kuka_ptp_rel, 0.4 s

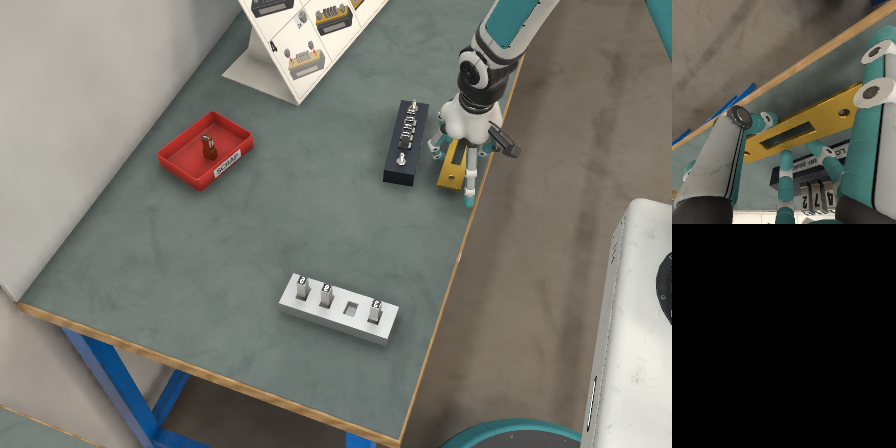R joints 52 57 101 -20 12 -34, 389 -444 882, 6 -19 -98, 100 5 5, 50, tips 0 -27 147, 113 -37 129, 21 33 149, -17 29 148, -110 -36 131. Torso joints 863. Base. Camera 305 443 1783, 21 -57 -80, -94 -35 0

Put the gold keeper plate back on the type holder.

PTP_REL {A1 0.28, A2 0.28, A3 -0.87, A4 4.16, A5 1.33, A6 -4.36}
GRIP(74.6)
SET_thumb({thumb_x 0.0, thumb_y -15.4, thumb_z -0.1})
SET_middle({middle_x 5.5, middle_y 4.6, middle_z -2.9})
SET_ring({ring_x -8.3, ring_y 7.2, ring_z -1.2})
SET_little({little_x -2.5, little_y -1.3, little_z -2.2})
